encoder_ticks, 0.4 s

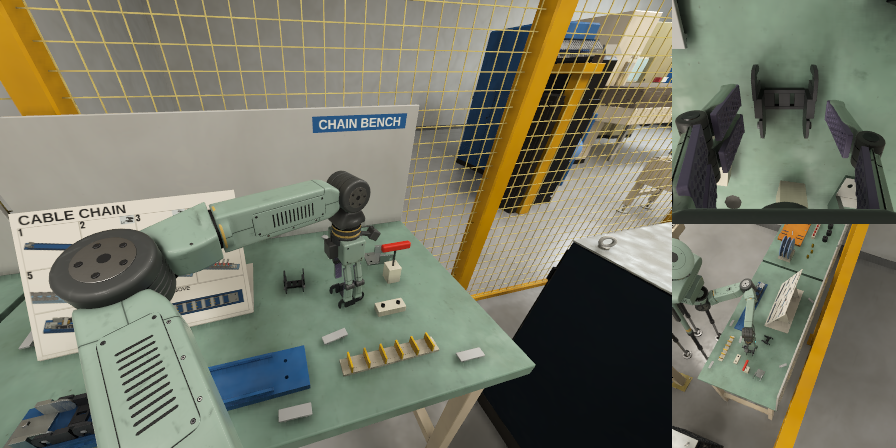R joints -30 109 84 105 70 91 8, 653 -205 58, 0 0 -100, 100 9 0, 68. Torso joints 609. Base. Head -20 31. Camera 240 -31 501, 80 -29 -52, -34 -94 0
1709,3289,3002,3247,2845,3079,2141,68,609,0,0,2048,1820,2405

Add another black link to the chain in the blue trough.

1710,3277,3019,3255,2861,3065,2139,68,609,0,0,2048,1820,2405
